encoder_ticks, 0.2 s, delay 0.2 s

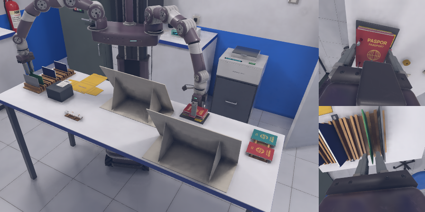R joints 68 63 21 62 6 38 38, 252 -618 110, 3 8 -100, 94 -35 0, 24. L joints 41 76 14 61 0 29 27, 418 502 43, 0 1 -100, 93 -38 0, 87. Torso joints 859. Base. Camera 1700 408 915, -82 -8 -56, -12 99 3
2818,2760,2287,2758,2112,2477,2486,24,2517,2913,2203,2747,2044,2374,2355,87,859,0,0,2048

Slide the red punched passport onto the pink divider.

2819,2769,2288,2753,2112,2469,2484,24,2517,2917,2203,2743,2044,2373,2354,76,859,0,0,2048
